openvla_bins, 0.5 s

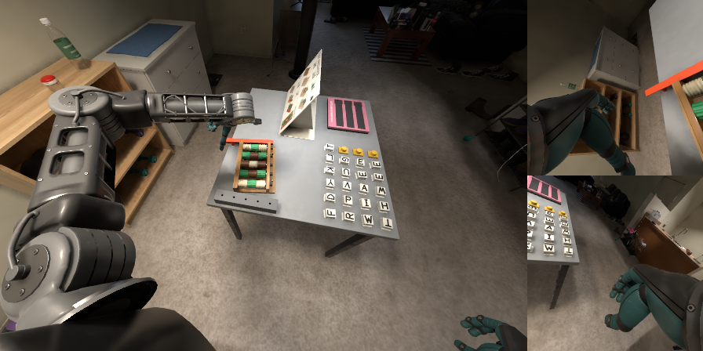R 444 353 384, 0 54 84, 82 -48 31, 31, tips 15 24 124, 24 70 125, 6 70 125, -10 40 66. L -188 -152 703, -45 65 62, 47 76 -46, 96, tips 15 12 123, 23 -106 124, 6 -105 125, -10 -41 66. Base. Head 46 57. Camera 694, 0 -54 -84

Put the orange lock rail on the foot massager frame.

128 128 128 128 128 128 82 128 128 128 128 128 128 128 128 128 128 128 128 152 113 157 122 170 134 198 128 117 129 128 138 129 128 136 128 128 129 128 128 128 128 128 128
